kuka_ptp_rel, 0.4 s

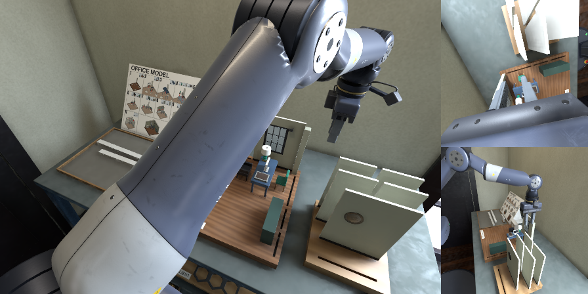R joints 24 61 38 0 81 69, 639 -254 285, -1 0 -100, -100 4 1, 30. Torso joints 595. Base. Camera 62 -156 660, 71 28 -65, 37 -93 1

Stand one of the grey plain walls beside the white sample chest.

PTP_REL {A1 6.79, A2 -0.39, A3 1.45, A4 0.26, A5 -1.71, A6 -6.37}
